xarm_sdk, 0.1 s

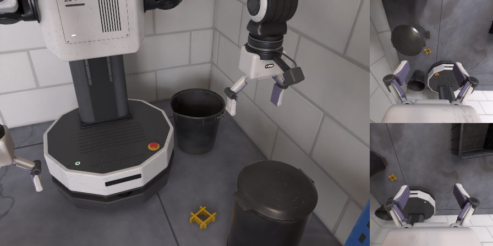R 679 -248 659, 0 0 -100, 0 -100 0, 96. L 680 248 738, 0 0 -100, 0 -100 0, 96. Camera 1146 -89 1101, -75 29 -59, 35 94 1
right.set_servo_cartesian([679.5, -248.2, 659.2, 180.0, 0.1, 0.0])
right.set_gripper_position(850)
left.set_servo_cartesian([679.7, 248.2, 738.4, 180.0, 0.0, 0.0])
left.set_gripper_position(850)

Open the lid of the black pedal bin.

right.set_servo_cartesian([679.4, -247.9, 659.3, 180.0, 0.1, 0.0])
left.set_servo_cartesian([679.8, 248.6, 738.6, 180.0, 0.0, 0.0])
